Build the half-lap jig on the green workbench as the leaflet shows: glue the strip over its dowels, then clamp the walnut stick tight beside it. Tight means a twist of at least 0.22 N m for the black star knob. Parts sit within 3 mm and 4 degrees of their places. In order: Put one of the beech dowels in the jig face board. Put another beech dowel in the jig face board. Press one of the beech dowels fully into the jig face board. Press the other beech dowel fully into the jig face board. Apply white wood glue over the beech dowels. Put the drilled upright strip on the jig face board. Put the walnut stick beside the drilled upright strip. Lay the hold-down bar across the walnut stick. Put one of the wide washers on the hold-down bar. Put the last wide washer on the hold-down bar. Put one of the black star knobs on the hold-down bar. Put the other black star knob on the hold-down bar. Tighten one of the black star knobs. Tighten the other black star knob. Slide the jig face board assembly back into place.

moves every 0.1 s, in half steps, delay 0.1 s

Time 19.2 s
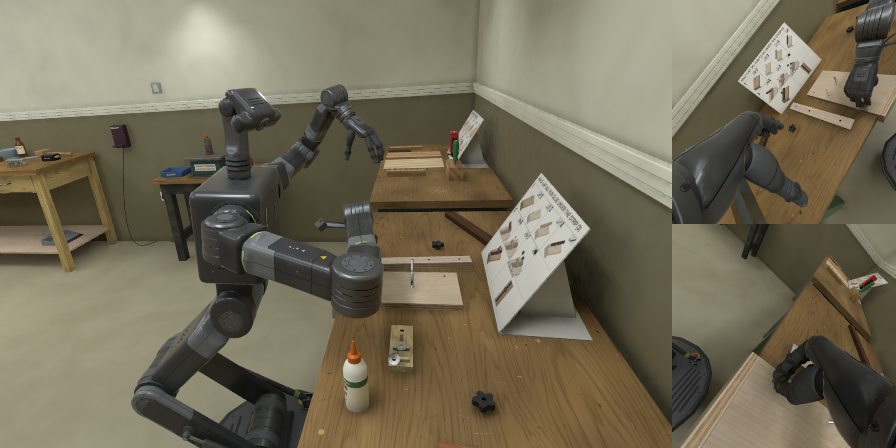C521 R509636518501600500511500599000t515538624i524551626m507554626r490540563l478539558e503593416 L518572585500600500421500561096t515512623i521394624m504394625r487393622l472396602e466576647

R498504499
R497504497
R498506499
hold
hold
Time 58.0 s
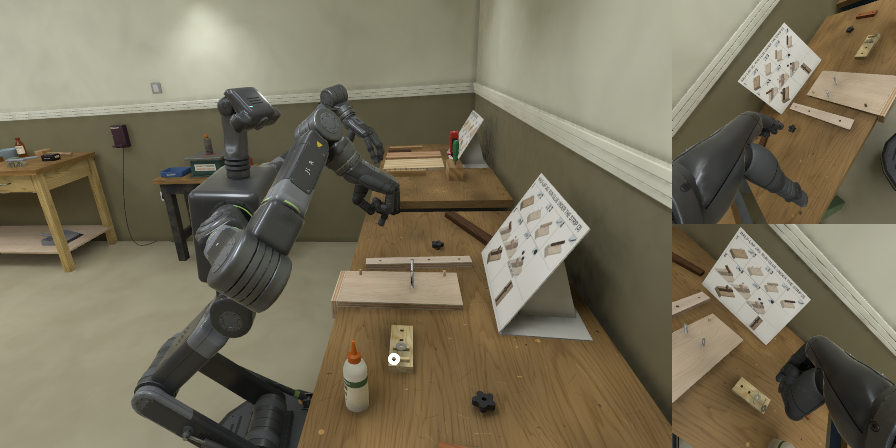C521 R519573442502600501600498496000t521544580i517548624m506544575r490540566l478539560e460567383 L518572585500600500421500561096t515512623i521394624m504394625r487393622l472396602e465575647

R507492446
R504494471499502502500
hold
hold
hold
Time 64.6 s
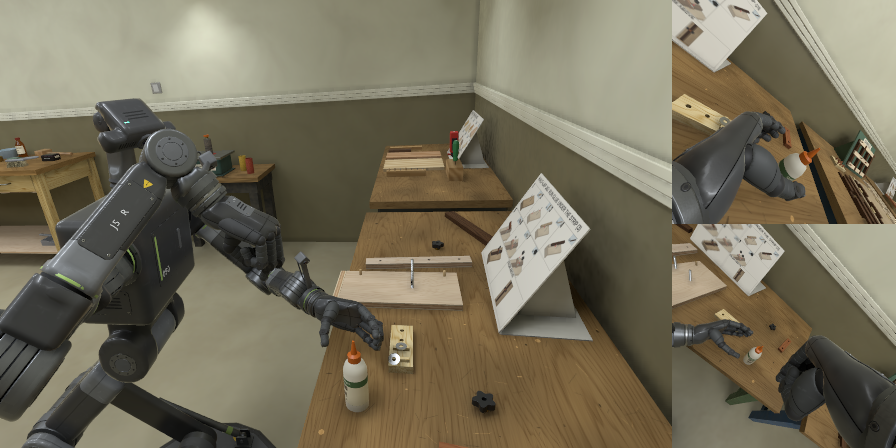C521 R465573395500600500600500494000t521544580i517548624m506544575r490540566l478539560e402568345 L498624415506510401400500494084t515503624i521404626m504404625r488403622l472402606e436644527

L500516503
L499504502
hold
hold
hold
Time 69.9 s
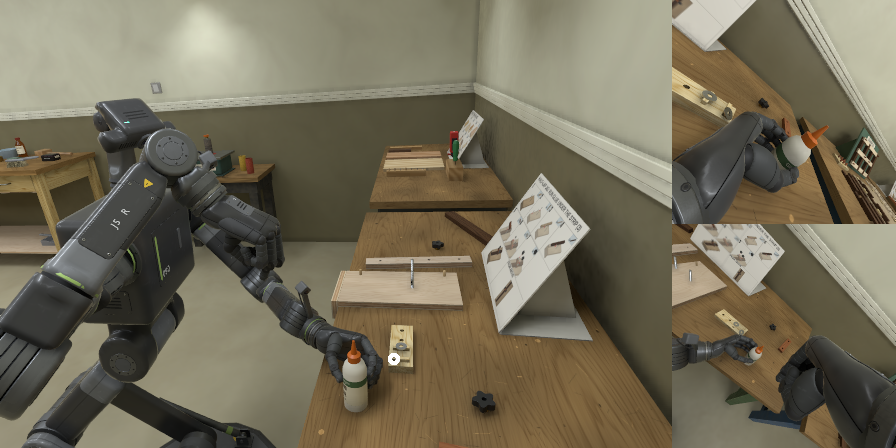C521 R465573395500600500600500494000t521544580i517548624m506544575r490540566l478539560e401567345 L499631402506509401400500494039t516480624i521427625m504427625r487428622l472430609e437641517

L499456502e536466513
L499452504t500483496e541462514
L502434510503500497500e557438523
L510422519510500495500e565422532
L523426538521500491500e564414542
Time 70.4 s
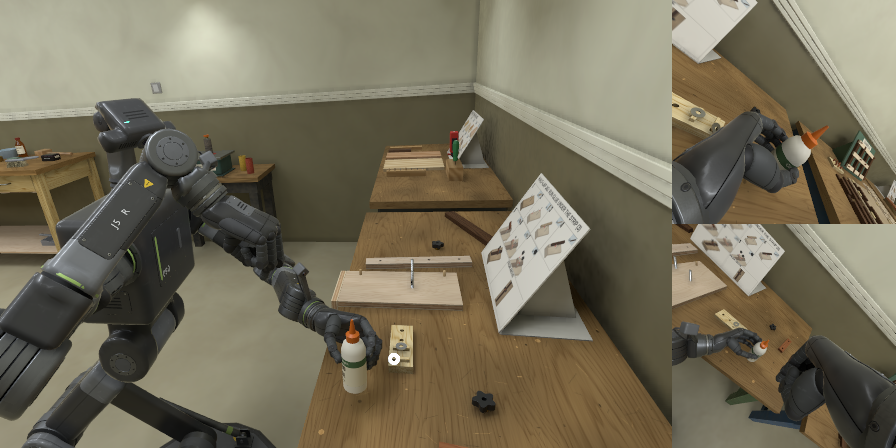C521 R465572395500600500600500494000t521544580i517548624m506544575r490540566l478539560e401567345 L500618403507510401400501493039t516481624i521427625m504427625r487428621l472431609e446633521

L531446553532502488500
L538466562536502483500
L541480562537502482500
L540490561537500485500
L540490561537500485500e523412544
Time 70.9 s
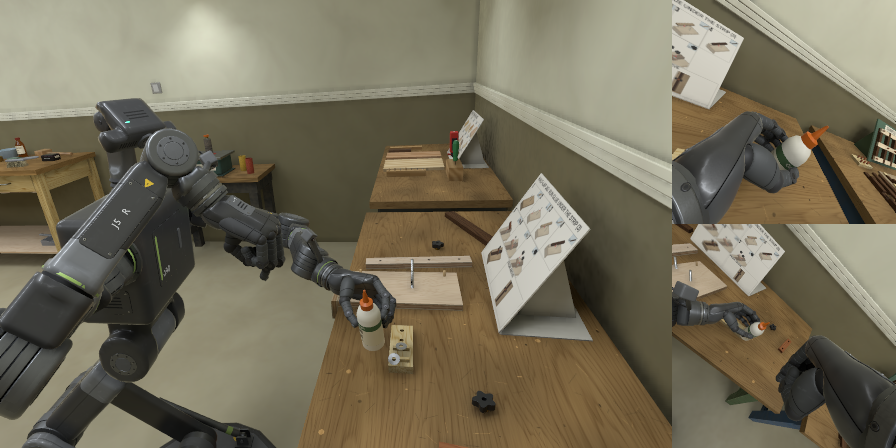C521 R465573396500600500600500494000t521544580i517548624m506544575r490540566l478539560e401568345 L510610418510540409401517497039t515481624i521427625m504427625r487428621l472431609e461606536

L537494558537500485500e518416540
L538494560536500483500e512422535
L537494561537502485500
L540490561538502483500
L537492561538500483500
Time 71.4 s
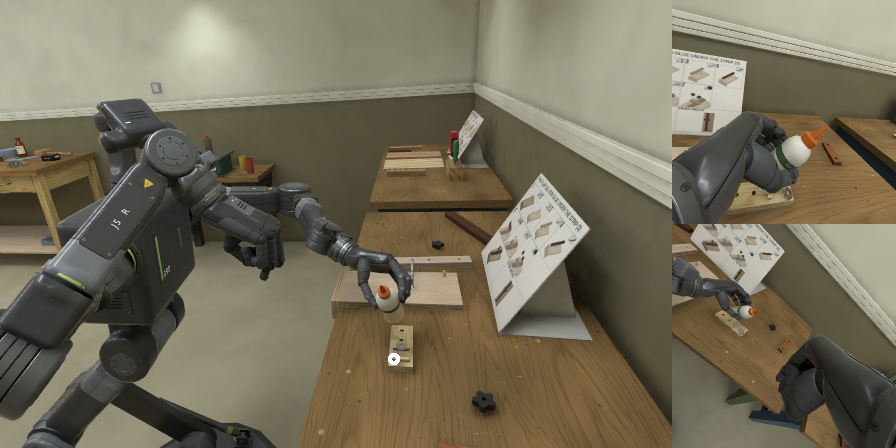C521 R465572396500600500600500494000t521544580i517548624m506544575r490540566l478539560e401568345 L520610432516563424404529504039t516481624i521427625m504427625r487428621l472431609e464590544

L535494560536500483500
L538492562536500483500e495440515
L540494561537500485500e495440509
L540492558537500485500e493446505
L540494558537500485500e493454502
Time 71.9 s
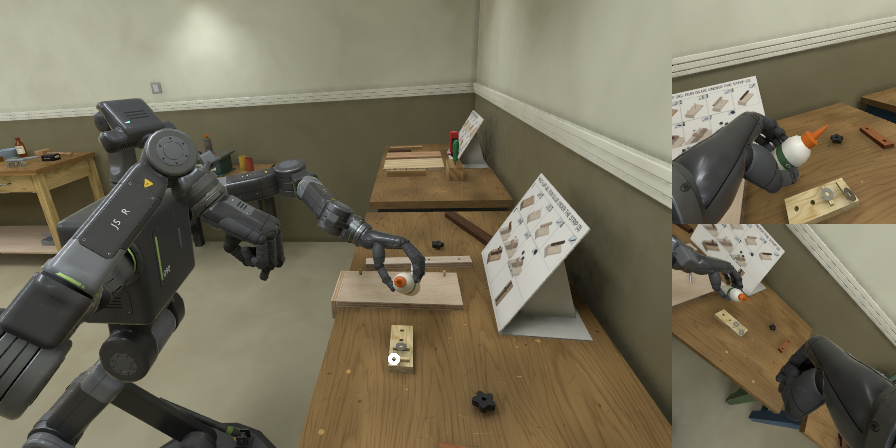C521 R465573396500600500600500494000t521544580i517548624m506544575r490540566l478539560e401568345 L532610450528582451410540517039t516481624i521427625m504427626r487428621l472431609e462572549

L538490560537500482500e493456502
L535494560537500482500
L537494558537500485500
L538492557537500485500m500507498r500502500
L537498558536500483500
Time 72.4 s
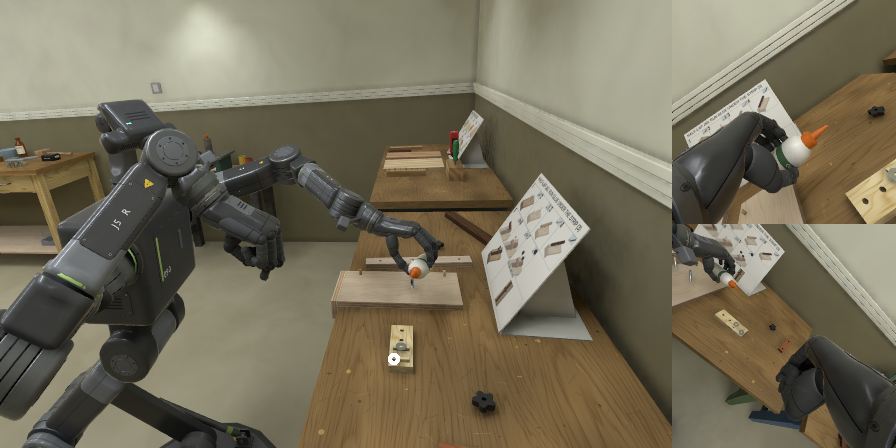C521 R465572396500600500600500494000t521544580i517548624m506544575r490540566l478539560e402568345 L543609465540589479417545532039t516481624i521427625m504427626r487428621l472431609e461563549

L538498560537500482500e495478493
L537496558536500483500
L537492556536500483500
L535502557537500485500
L538500560538500483500
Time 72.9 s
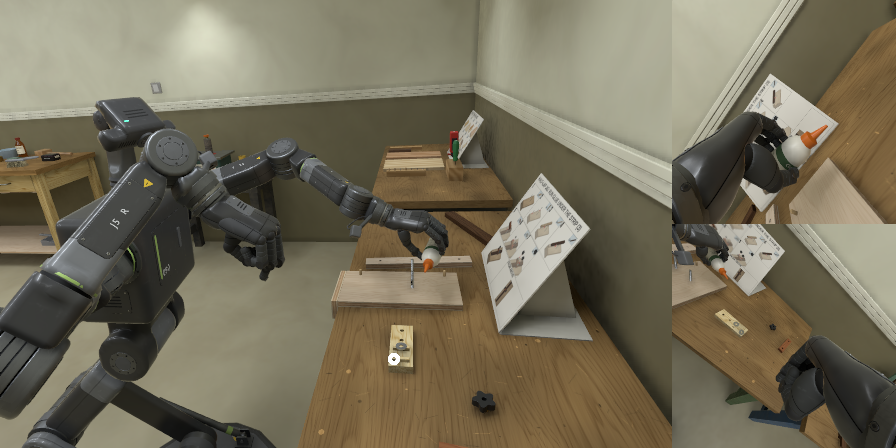C521 R465573395500600500600500494000t521544580i517548624m506544575r490540566l478539560e401567345 L554609481554584508424544547039t516481624i521427625m504427625r487428622l472431609e460559548

L537500558536500483500
L537498558536500483500
L537500558536500483500
L537500558537500482500e504520501
L537502558536500483500e506526502
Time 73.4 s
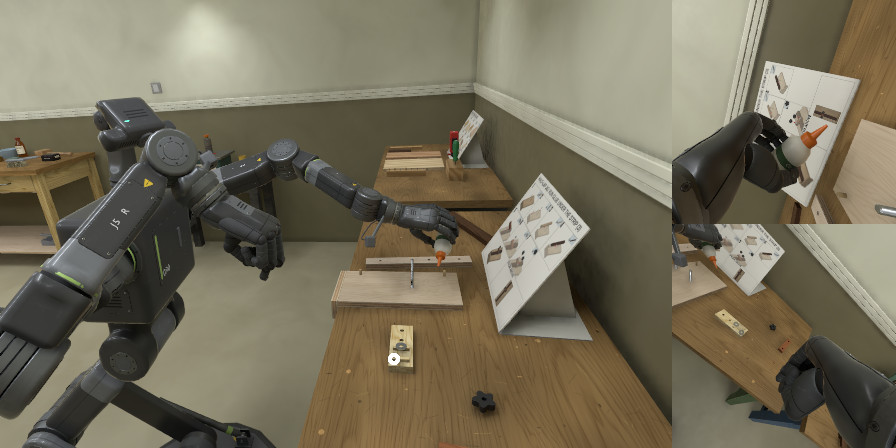C521 R465573396500600500600500494000t521544580i517548624m506544575r490540566l478539560e401568345 L565609497565568533430538561039t516481624i521427625m504427625r487428622l472431609e461561548

L537502561536500483500e506530505
L538498560537500482500t499482497e504528501
L537504558536500483500e507532498
L534510553532500485500e507536498
L529526549529500488500
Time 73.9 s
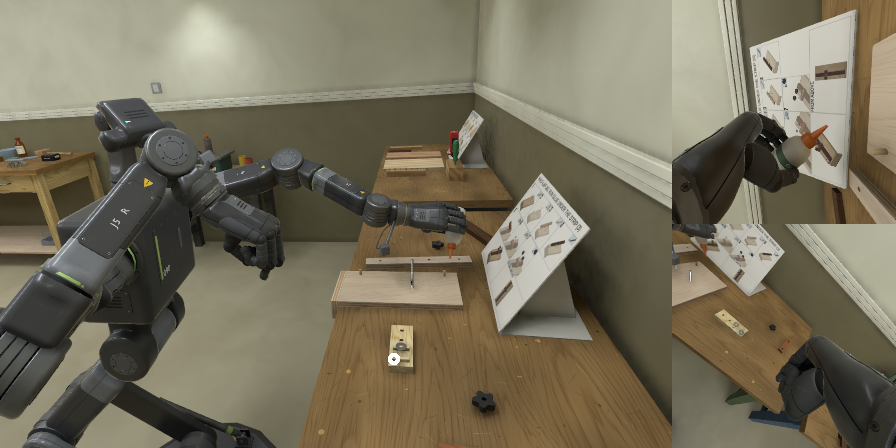C521 R465573396500600500600500494000t521544580i517548624m506544575r490540566l478539560e401568345 L574609511573547550434528570039t516481624i521427625m504427625r487429622l472431609e462567548

L517532533518500492500
L504536514
L497532503
L497522503
L497510500
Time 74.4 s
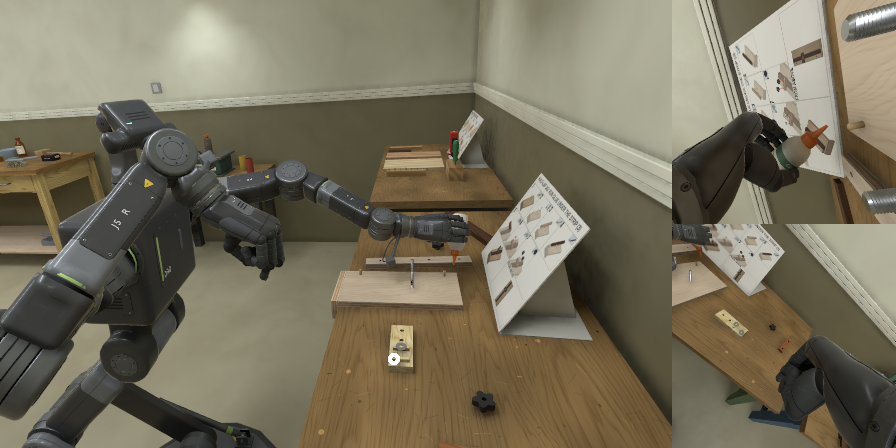C521 R465572396500600500600500494000t521544580i517548624m506544575r490540566l478539560e401568345 L578618516575538554436523573039t516481625i521427625m504427625r487429622l472431609e463577548

hold
L497498503
hold
hold
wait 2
L497504500503500497500
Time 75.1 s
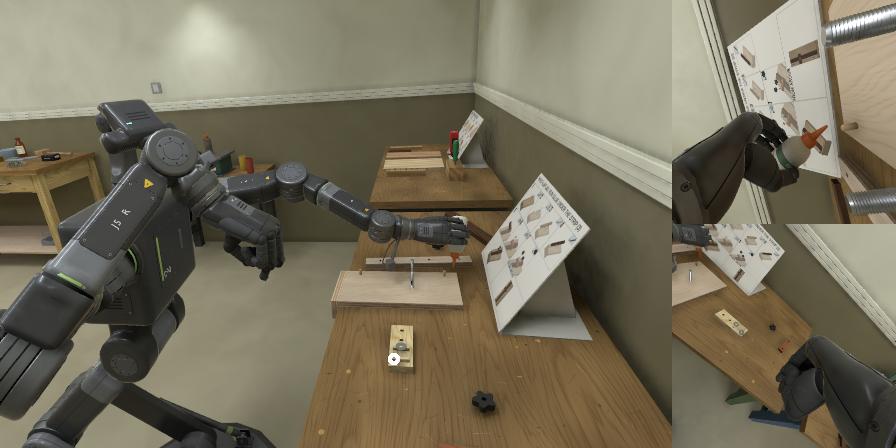C521 R465573396500600500600500494000t521544580i517548624m506544575r490540566l478539560e401568345 L578619516575538554436523573039t516481625i521427625m504427625r487429622l472431609e463577548

L498514499505500497500
L497518500507500498500
L497516503505500497500
hold
L497502503501500498500t498482496m501507497
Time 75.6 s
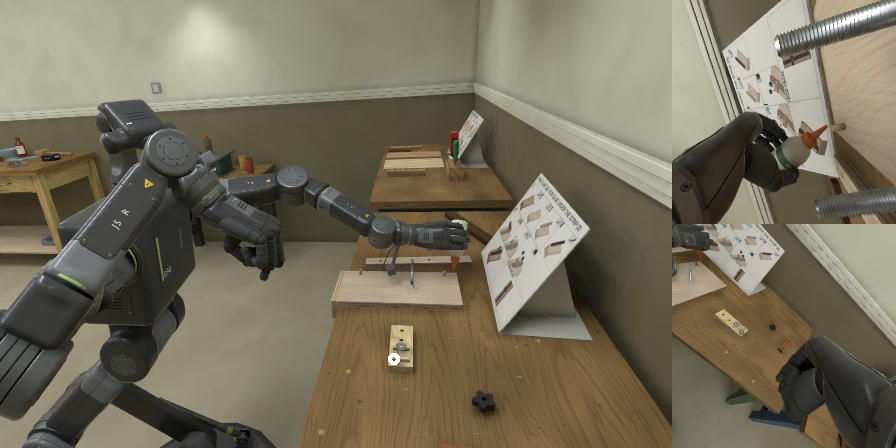C521 R465573395500600500600500494000t521544580i517548624m506544575r490540566l478539560e401568345 L578623516576534556436521574039t516481625i521427625m504427625r487429622l472431609e464580547

hold
hold
hold
hold
hold
L499504502
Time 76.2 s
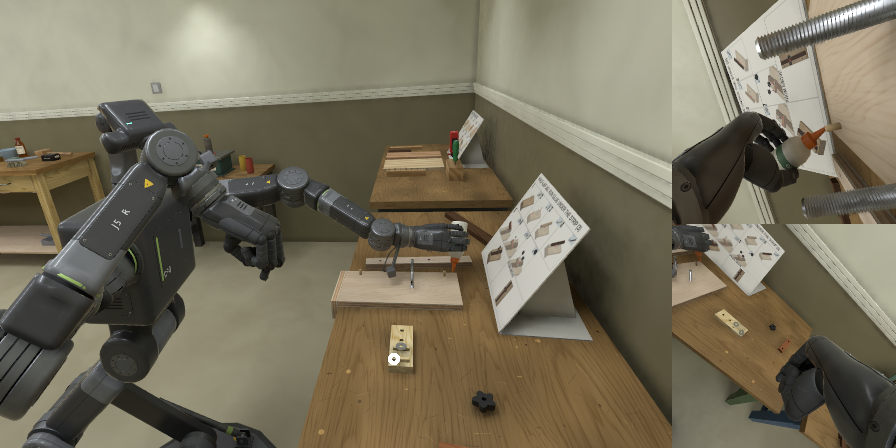C521 R465573396500600500600500494000t521544580i517548624m506544575r490540566l478539560e401568345 L578623516576533556436521574038t515481624i521428625m505427625r487428622l472431609e464581547

L496510502
L483508507
L471502515e493486526
L459496517
L451496511
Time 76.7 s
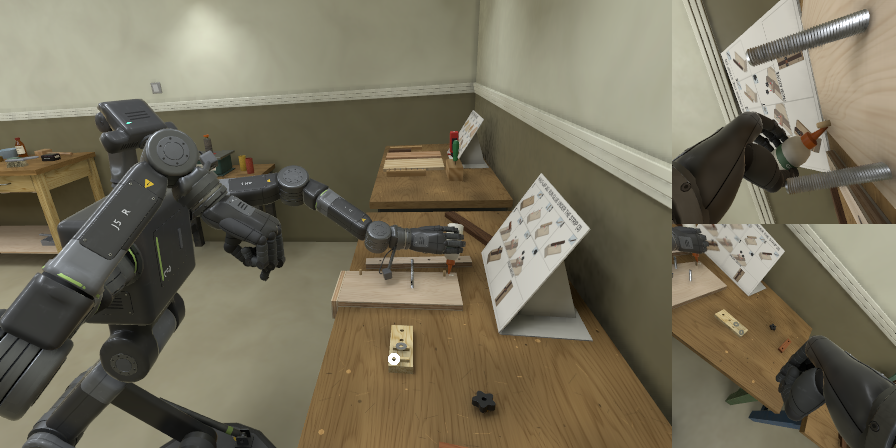C521 R465572396500600500600500494000t521544580i517548624m506544575r490540566l478539560e401567345 L573625518576533556436521574038t515481624i521428625m505427625r487428622l472431609e462579552

L448498502
L449496495
L448498500e491482526
L448498508e488484532
L450498518e485496542
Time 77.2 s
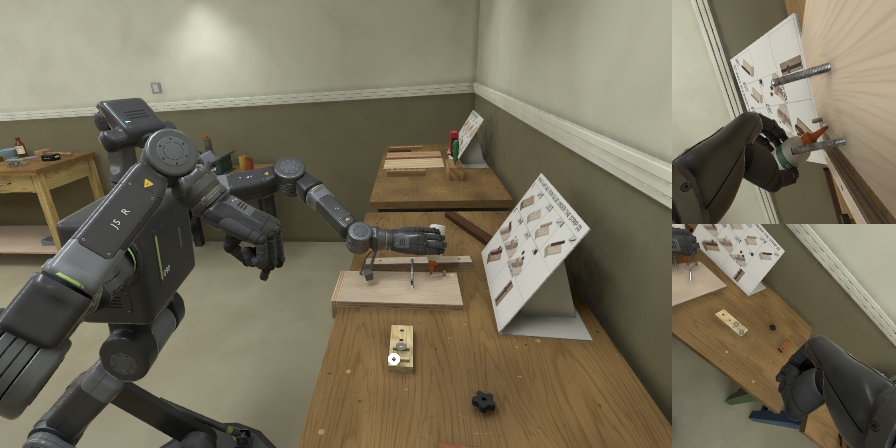C521 R465573395500600500600500494000t521544580i517548624m506544575r490540566l478539560e401568345 L561625518576533556436521574039t515481624i521428625m505427625r487428622l472431609e460576559

L451500526t500482496i499509499r501502500e481510550
L451496523
L449498516
L446500504
L447498497
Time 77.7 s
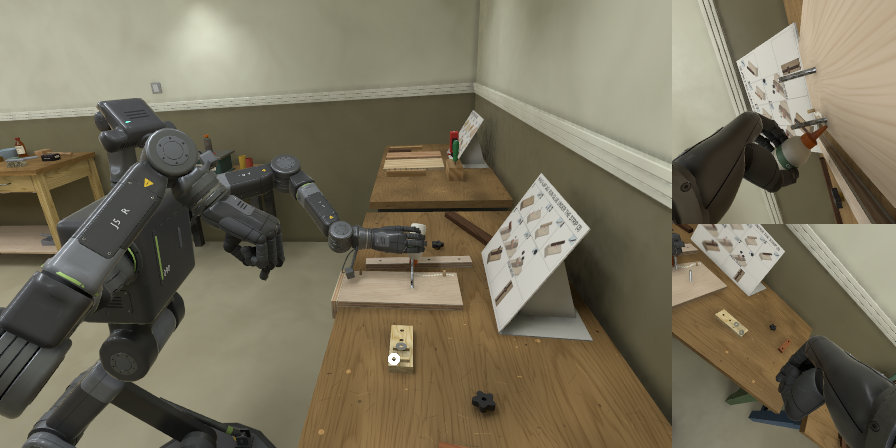C521 R465572396500600500600500494000t521544580i517548624m506544575r490540566l478539560e401568345 L548625522576533556436521574039t515481624i520427626m505427625r488428622l472431609e456576570

L446498498
L446498504e489492519
L447498509e487490521
L447496509
L445498511
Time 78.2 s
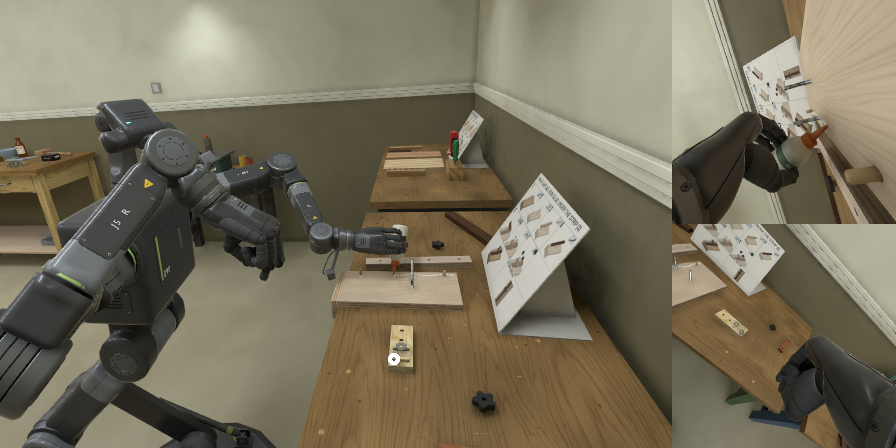C521 R465573396500600500600500494000t521544580i517548624m506544575r490540566l478539560e401568345 L533625523576533556436521574039t515481624i520427626m505427625r488428622l472431609e451575577

L445498511
L447498512
L449498514e484496521
L449498519
L451498526e473508535
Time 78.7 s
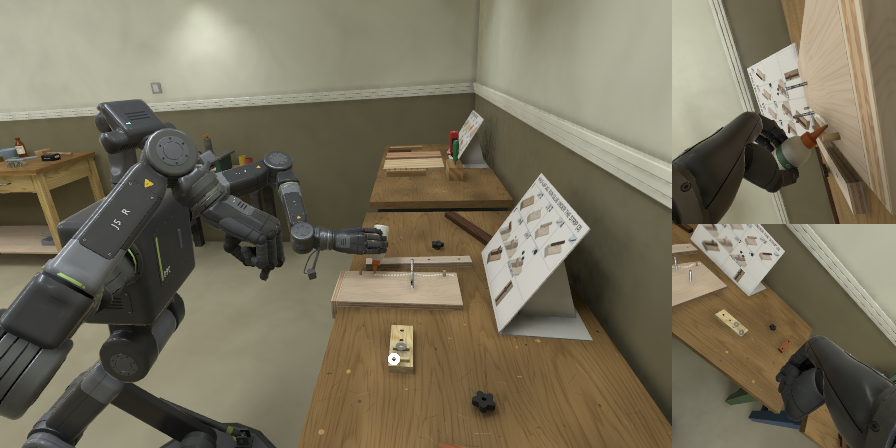C521 R465573396500600500600500494000t521544580i517548624m506544575r490540566l478539560e402568345 L520625526576533556436521574039t515481624i520427626m505427625r488428622l472431609e447575584

L449498525e467522538
L449498516
L448496505
L450498496t501482496i500509498
L464488495
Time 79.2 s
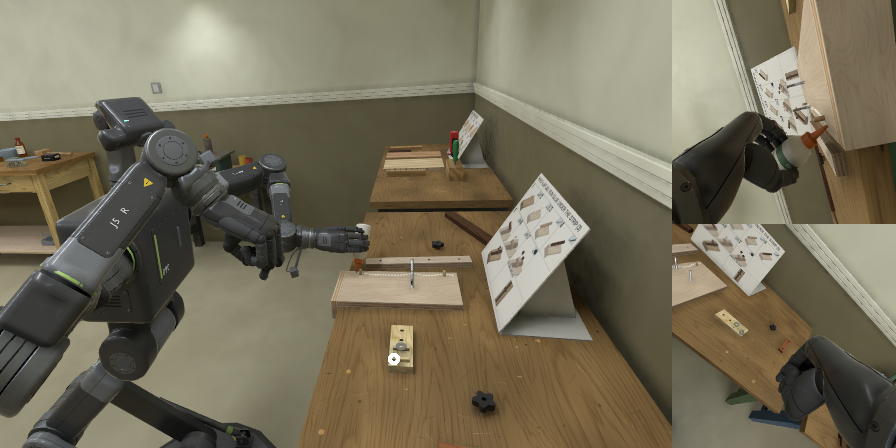C521 R465573396500600500600500494000t521544580i517548624m506544575r490540566l478539560e401567345 L507625529576534556436521574039t515481624i520427626m505427625r488428622l472431609e441579591

L479480497
L490482499
hold
hold
hold
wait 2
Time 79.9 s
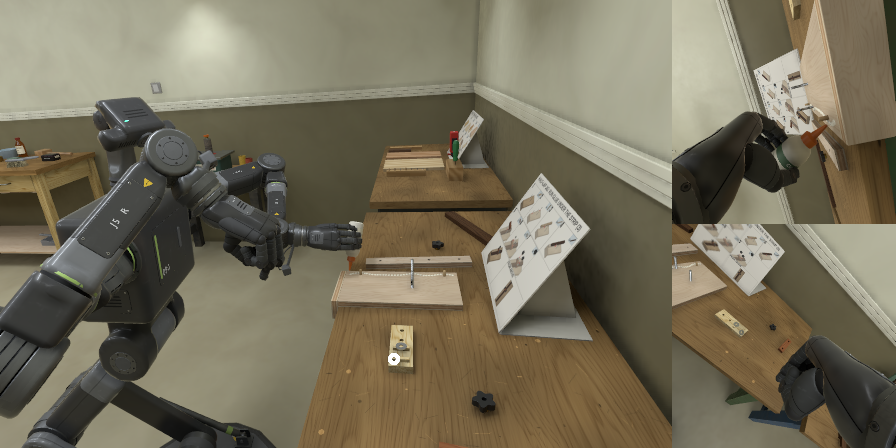C521 R465572396500600500600500494000t521544580i517548624m506544575r490540566l478539560e401567345 L504623529576533556436521574038t516481624i521427626m505427625r488429622l472431609e440578591

L500480500
L500462497499500502500e497476500
L498466477488500505500e508476491
L497482455475500510500
L497492439468498515500
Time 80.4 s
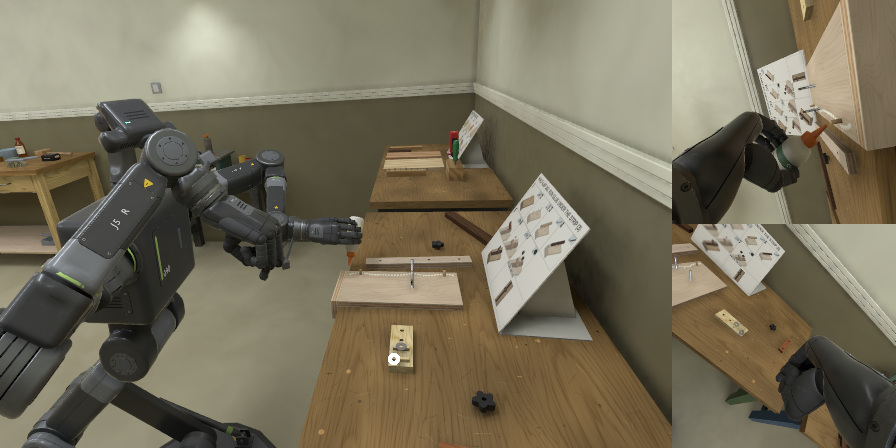C521 R465572396500600500600500494000t521544580i517548624m506544575r490540566l478539560e401568345 L504617524575541553435525572038t516481624i521427626m505428625r488429622l472431609e442574590

L498496438464498517500
L497496436464500517500
L496496438464500517500e522500471
L496496438464500517500e523500470
L497496436463500515500e522504471
